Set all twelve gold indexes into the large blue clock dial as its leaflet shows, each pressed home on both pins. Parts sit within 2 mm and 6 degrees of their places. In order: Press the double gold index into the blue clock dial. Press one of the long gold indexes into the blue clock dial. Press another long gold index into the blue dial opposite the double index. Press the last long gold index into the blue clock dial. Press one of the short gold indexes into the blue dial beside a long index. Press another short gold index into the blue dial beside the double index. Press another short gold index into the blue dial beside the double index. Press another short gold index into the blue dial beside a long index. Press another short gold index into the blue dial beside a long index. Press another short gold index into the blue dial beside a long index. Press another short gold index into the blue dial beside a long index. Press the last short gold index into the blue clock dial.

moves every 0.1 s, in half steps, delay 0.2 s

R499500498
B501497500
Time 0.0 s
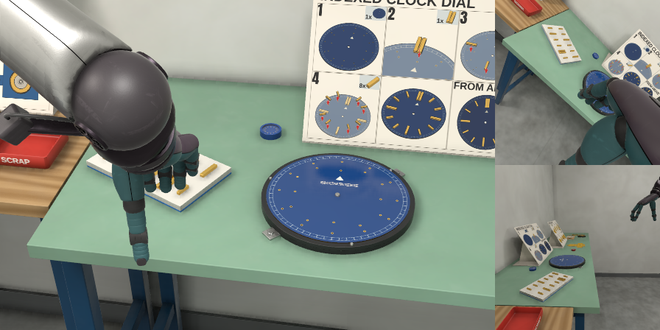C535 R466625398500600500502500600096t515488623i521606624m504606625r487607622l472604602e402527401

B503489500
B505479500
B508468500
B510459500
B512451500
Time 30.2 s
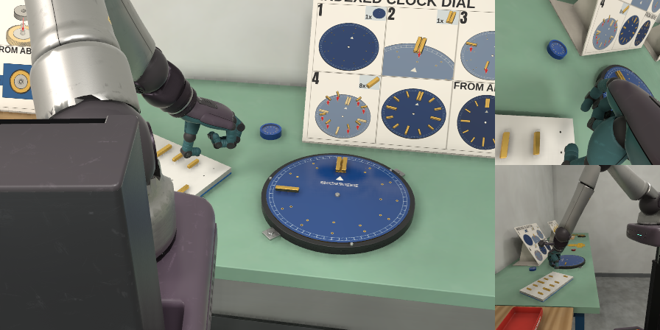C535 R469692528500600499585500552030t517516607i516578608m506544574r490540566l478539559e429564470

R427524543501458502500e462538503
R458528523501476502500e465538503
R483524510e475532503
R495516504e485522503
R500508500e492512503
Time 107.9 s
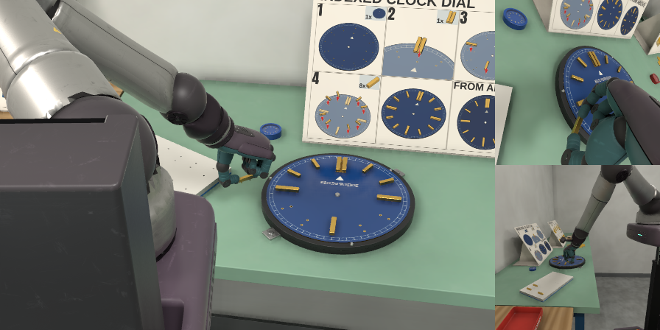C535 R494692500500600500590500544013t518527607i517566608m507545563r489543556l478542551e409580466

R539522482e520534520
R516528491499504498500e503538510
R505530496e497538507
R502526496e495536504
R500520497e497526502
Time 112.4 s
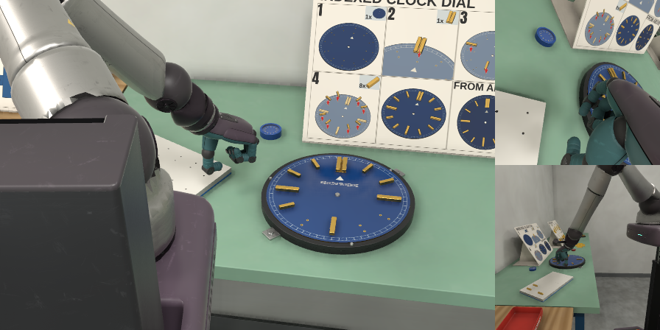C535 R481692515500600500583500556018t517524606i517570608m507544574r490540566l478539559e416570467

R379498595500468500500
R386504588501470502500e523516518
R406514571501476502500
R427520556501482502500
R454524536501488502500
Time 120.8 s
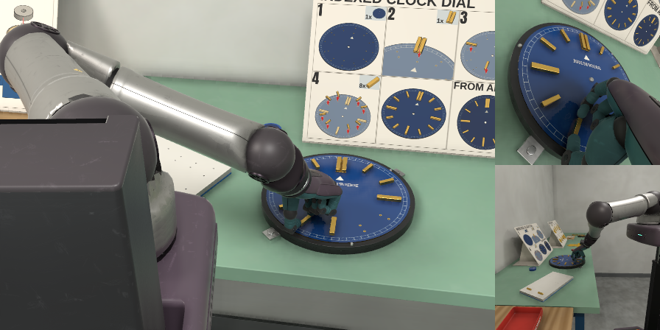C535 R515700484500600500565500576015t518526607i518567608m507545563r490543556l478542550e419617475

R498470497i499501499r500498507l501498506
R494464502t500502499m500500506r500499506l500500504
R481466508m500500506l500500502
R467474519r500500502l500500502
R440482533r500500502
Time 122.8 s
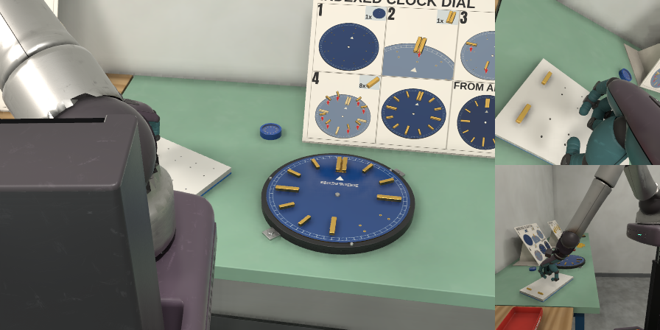C535 R436692530500600500561500579019t517523607i517571607m507544574r490540566l479539560e408566460

R462524520e499530516
R481528511e495530514
R494524505e494526509
R498518501e494518505
Re497510502
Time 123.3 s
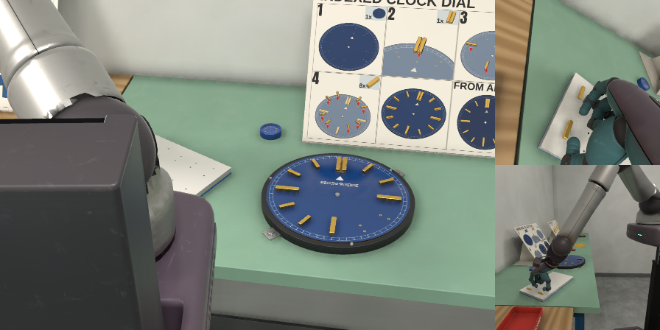C535 R424697537500600499561500579019t517523607i517571607m507544574r490540566l479539560e411570464

hold
hold
R503506498
R505512496
R503518498
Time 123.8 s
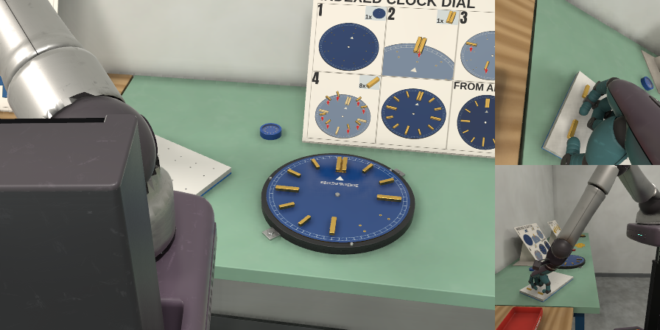C535 R424699537500600500561500579019t517523607i517571607m507544574r490540566l479539560e410573465

R503518498
R502514499
R502510499t500505500i500495500
hold
hold
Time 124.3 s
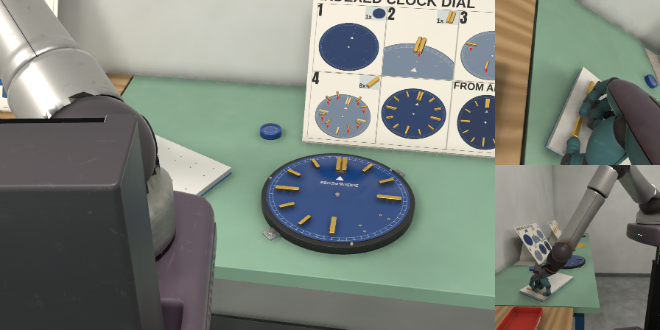C535 R424702537500600500561500579019t517523607i517571607m507544574r490540566l479539560e410576465

R502502496t500498500i500496501
Rt500501499i500497499
Rt501507497i502492497m500500498r500500497l500500498
Rt501514494i502488494m500500497l501500497
Rt501514494i502488494m500500497r500500497
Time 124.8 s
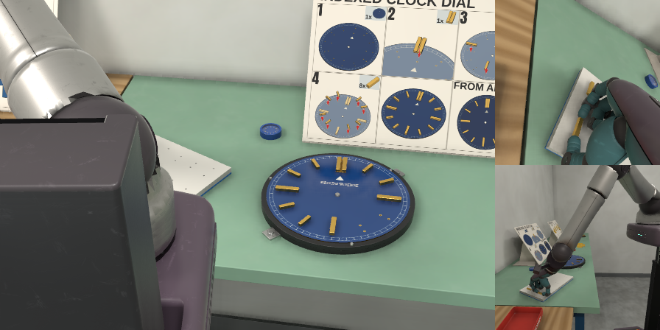C535 R425702537500600500561500579014t517526606i517566607m507544574r490540566l479539560e410576466

Rt501516494i502486494m500500497r500500497l501501497
Rm500500497
Ri503485494m500500497r500500497l500500498
R502500496i503485493m500500497r500500497l500500498
R500496497
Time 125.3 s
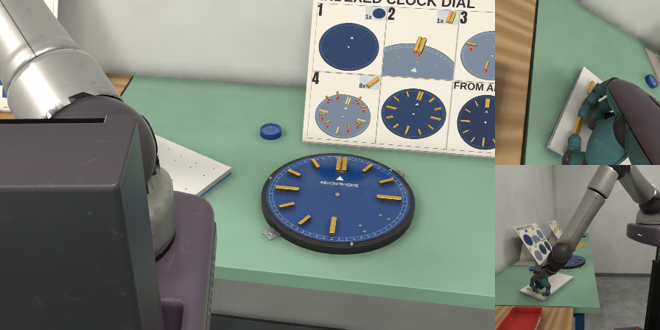C535 R424702537500600500561500579013t517527606i517566607m507544569r491540561l479540555e409576465

R500490497m500500497r499501497l500501498
R502482496
R505464496
R508450494502498499500t502515493m500501498r500501499l500501499
R517448490500496500500
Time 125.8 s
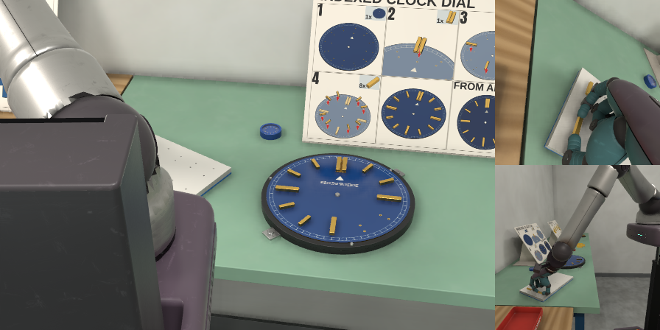C535 R424700537500600500561500579013t517527607i518566608m507544564r490541557l479541552e410574465

R530456483500492500500
R554472473500486500500r500501499l500501499
R575486463500482500500
R594496452500478500500
R605500444498476501500e380590443
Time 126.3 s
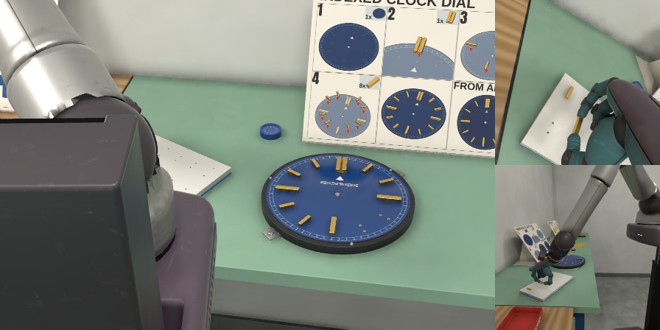C535 R431692534500600500556500583013t518527607i518566607m507545563r490542556l478542551e412566462

R616498436498472501500e385626450
R631492432501466502500e425640478
R646490429503462500500e477632516
R655488425504460499500e529604553
R659492422503460500500e571582582
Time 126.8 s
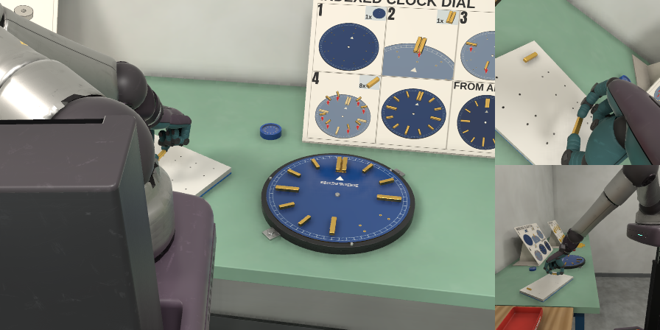C535 R455692521500600498538501592013t518527607i518566607m507545563r490542556l478542551e392584453

R659496420503460500500
R657498421501460502500
R656500419501460502500
R653502419501460502500e671568583
R654502416501460502500e686572566
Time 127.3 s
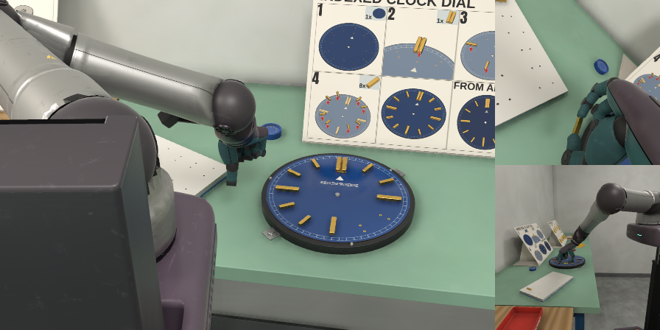C535 R489691505501600500509500600013t518527607i518566607m507545563r490542556l478542551e406604469

R651502418500462503500e687562547
R645502420498464501500
R630500431498468501500e675516514
R611498442501472502500e651494504
R587498457501480502500e626474497
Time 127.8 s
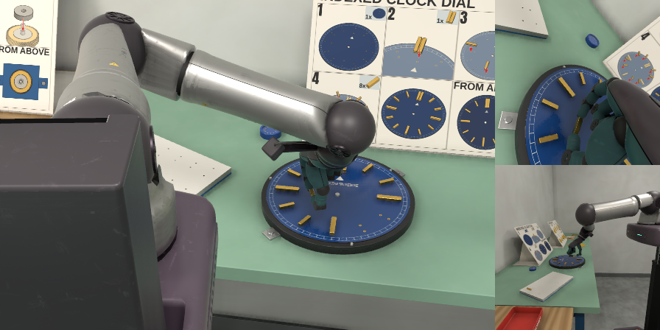C535 R524692486500600500478500598013t518527607i518566607m507545563r490542556l478542551e453619483

R564504469500486500500e591480493
R542512480500490500500
R523520488
R510526493
R503528498
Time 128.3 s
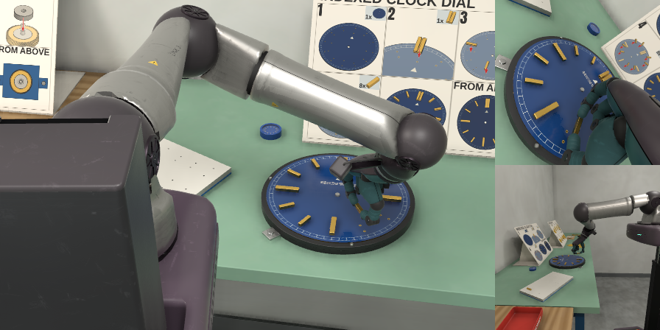C535 R538693480499600500467500595013t518527607i518566607m507545563r490542556l478542551e471616482

R500526497
R500520497
R500512497
hold
hold
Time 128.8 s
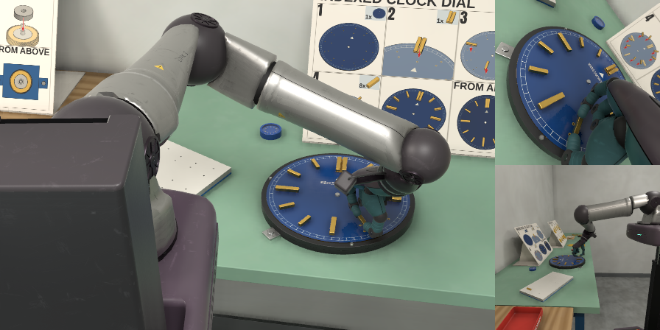C535 R539698480499600500467500594013t518527607i518566607m507545563r490542556l478542551e474618481

hold
hold
hold
R496498498
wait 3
R499500498
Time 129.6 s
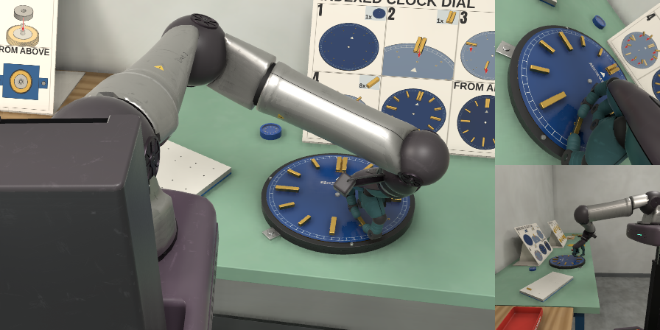C535 R538699479500600500467500594013t518527607i518566607m507545563r490542556l478542551e474618481

hold
R499502498500498500500
R500504500
R500506500
R499506498
R500506497
R500508497
R499498498
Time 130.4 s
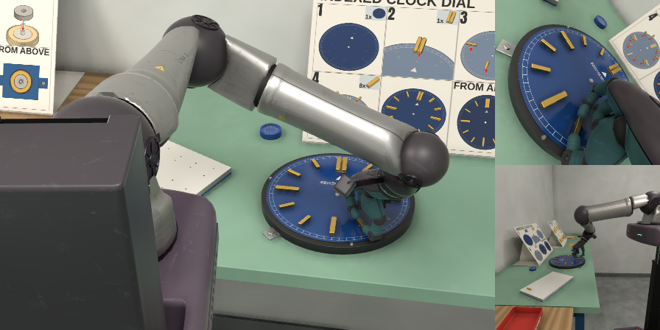C535 R538700480500600500466500594013t518527607i518566607m507545563r490542556l478542551e474619481

R499498498
hold
hold
hold
hold
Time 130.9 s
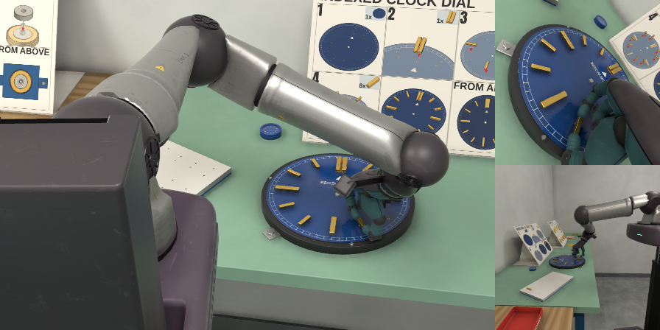C535 R538700480500600500466500594013t518527607i518566607m507545563r490542556l478542551e474619481

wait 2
R499498496502502499500
hold
R499500496
R500502497500502500500
hold
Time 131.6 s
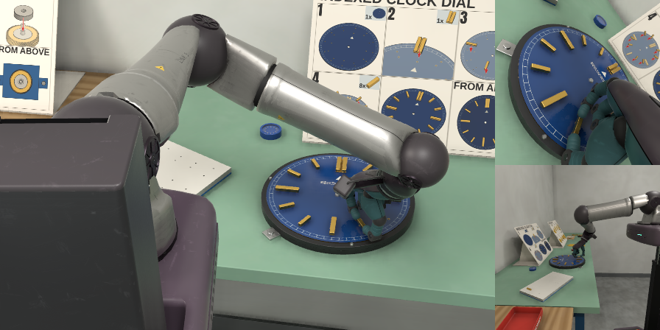C535 R538700479500600500467500594013t518527607i518566607m507545563r490542556l478542551e474618481

R499506498
R499508498
R499498498
hold
hold
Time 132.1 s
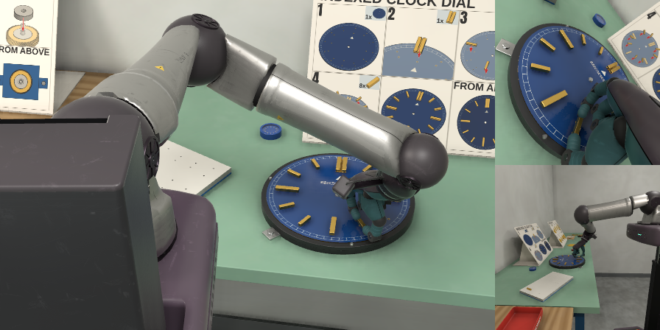C535 R538700479500600500468500595013t518527606i518566607m507545563r490542556l478542551e474618481

hold
hold
hold
hold
R502500499
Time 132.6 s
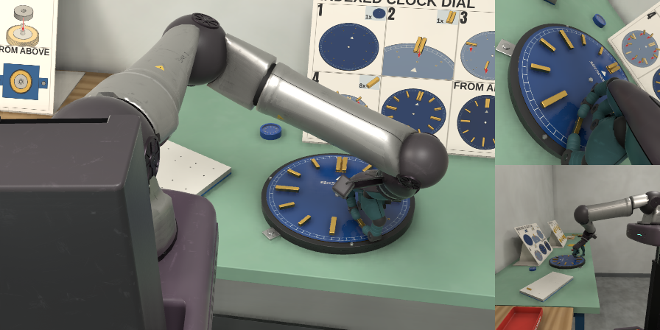C535 R538700479500600500468500595013t518527607i518566608m507545563r490542556l478542551e474618481

R501498502500498500500
hold
R500498500
R499500498
R500502497
R500504497
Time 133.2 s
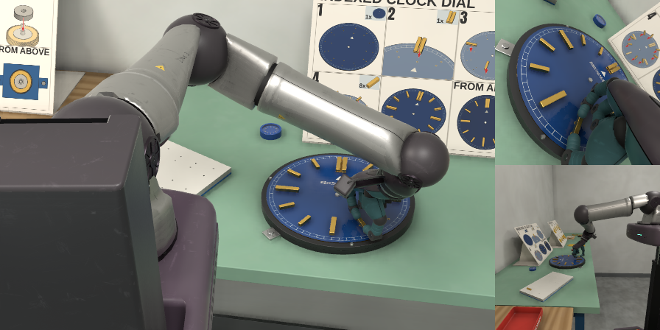C535 R539700480500600500467500594013t518527607i518566608m507545563r490542556l478542551e474618481

R500506497
R499508498
R499510498
hold
hold
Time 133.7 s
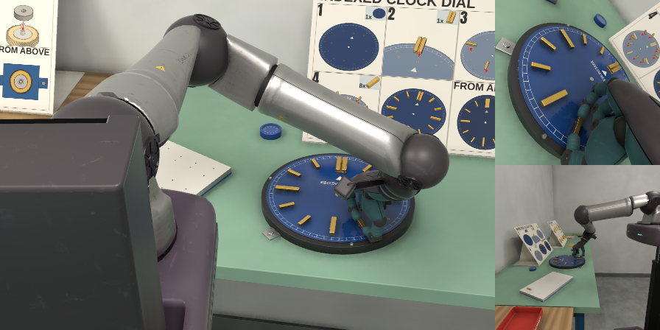C535 R539701480500600500467500594013t518527607i518566607m507545563r490542556l478542551e474619481

R499498498
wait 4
Rt500515494i502485492r500501500
Rt500508497i501492496
R500496500t501500500i501500500r500499500
R502494499t500498500i500502500r500499500
R502490499t500495500i500504500
R499484498t499494500i499506500m500499503r500499502l500499501
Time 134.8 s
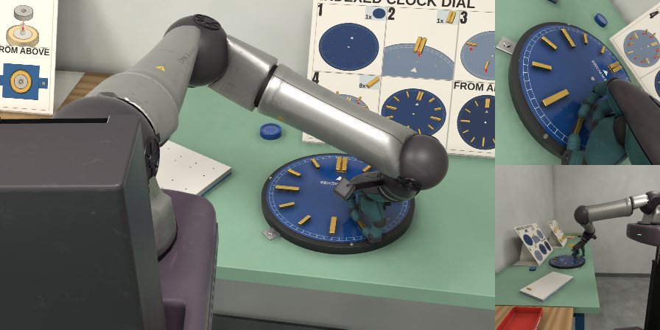C535 R539701480500600500467500594013t518527607i518566608m507545563r490543556l478542551e474619481

R499478498t499496500m500499506r500497503l501497503
R497472500t499500500i499501500r500499506l500498504
R496468501m500500506l500500505
R489466505500502500500t500502500m500500506r500499503l501499505
R481470511500506500500r500500502l501499504
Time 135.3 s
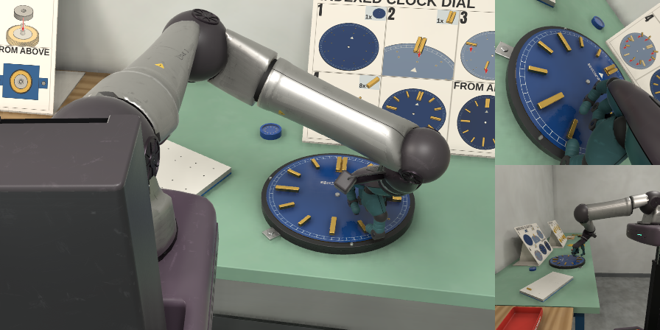C535 R539697480500600500467500594022t517521607i517572608m507544568r490540560l478540553e474616482

R464476521500510500500r500500502e453480510
R444484535500514500500r500501503e427482511
R420490553500520500500r500500502l500500501
R399496568500528500500
R380498579500532500500e350452497
